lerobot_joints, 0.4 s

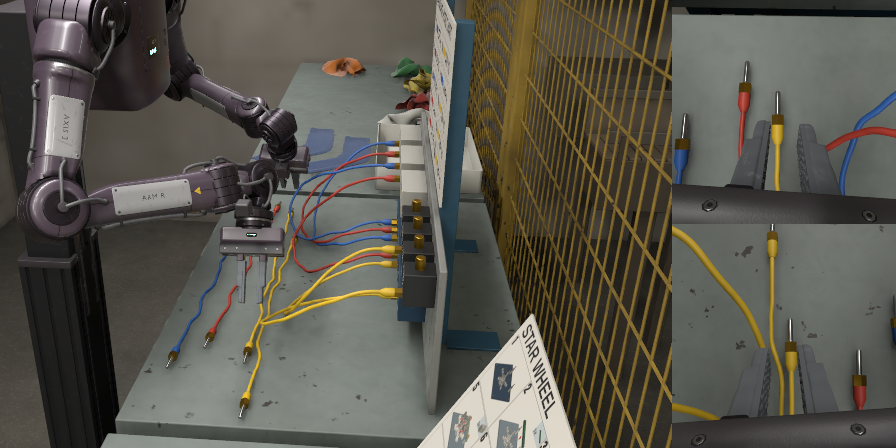R joints -5 35 -35 114 -5 -109 130, 343 -265 105, 2 -55 -84, -100 -4 0, 20. L joints -6 39 -34 114 0 -104 123, 350 292 103, 6 54 -84, 99 -11 0, 20. Torso joints 925. Base. Camera 545 -1401 771, -4 91 -42, 100 6 2
{"right_j1.pos": -4.7, "right_j2.pos": 35.0, "right_j3.pos": -35.1, "right_j4.pos": 113.9, "right_j5.pos": -5.0, "right_j6.pos": -108.6, "right_j7.pos": 130.5, "right_grip.pos": 18, "left_j1.pos": -6.4, "left_j2.pos": 39.2, "left_j3.pos": -33.7, "left_j4.pos": 114.5, "left_j5.pos": 0.1, "left_j6.pos": -103.9, "left_j7.pos": 122.5, "left_grip.pos": 18, "t1.pos": 925.1, "forward.pos": 0.0, "left.pos": 0.0, "turn_left.pos": 0.0}

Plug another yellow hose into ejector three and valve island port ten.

{"right_j1.pos": -3.0, "right_j2.pos": 32.8, "right_j3.pos": -38.3, "right_j4.pos": 104.7, "right_j5.pos": -2.7, "right_j6.pos": -103.9, "right_j7.pos": 135.1, "right_grip.pos": 18, "left_j1.pos": -4.1, "left_j2.pos": 36.8, "left_j3.pos": -37.5, "left_j4.pos": 105.8, "left_j5.pos": 1.9, "left_j6.pos": -100.4, "left_j7.pos": 127.2, "left_grip.pos": 18, "t1.pos": 925.2, "forward.pos": 0.1, "left.pos": 0.0, "turn_left.pos": 0.0}
